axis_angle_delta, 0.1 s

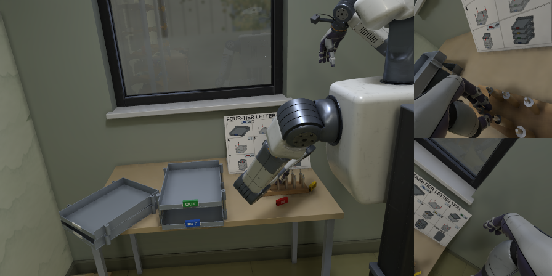R 608 -47 553, 0 0 -100, 100 0 0, 96, tips 15 -12 123, 21 106 124, 4 106 125, -13 107 122, -28 104 102. L 549 160 63, 4 4 -100, -65 -76 -5, 4, tips 15 -36 123, 24 -54 125, 6 -57 125, -10 -40 63, -21 -39 57. Base. Camera -668 455 761, 93 0 -36, -3 -100 -8

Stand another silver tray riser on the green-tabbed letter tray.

right position: 0.0 0.0 0.0
left position: 0.0 0.0 1.4; gripper: 0.0; thumb: 0.1 -1.0 -0.4; index: -0.1 0.6 -0.2; middle: 0.0 0.7 -0.3; ring: 0.0 0.0 -0.2; little: 0.0 0.0 -0.2
base: 0.0 0.0 0.0
